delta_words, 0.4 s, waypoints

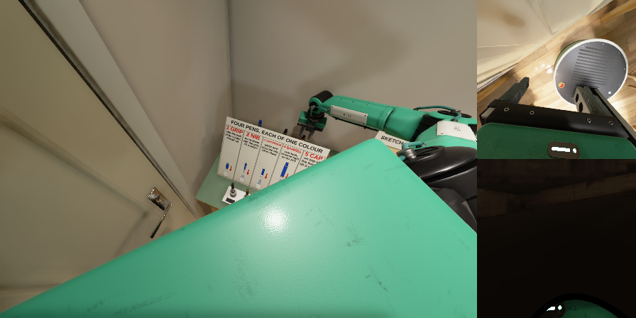R 322 759 570, 0 100 0, 93 0 -38, 31. L -295 969 -122, 0 100 0, 90 0 43, 110. Base. Head -26 60. Camera 1675, 0 87 50, 100 0 0

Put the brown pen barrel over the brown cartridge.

R down 50 tipaway 0 L tipaway 0 B500500500
